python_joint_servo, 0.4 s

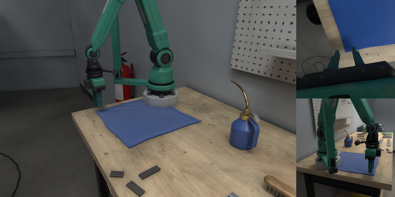R joints 54 14 136 30 -10, 180 -245 41, 0 0 -100, 70 72 0, 38. Camera 934 179 415, -89 -23 -39, -25 97 -1
arm.servo_j([0.939, 0.246, 2.379, 0.517, -0.167])
arm.gripper.move(0.038)

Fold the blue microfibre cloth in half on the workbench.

arm.servo_j([0.927, 0.332, 2.393, 0.417, -0.155])
arm.gripper.move(0.027)
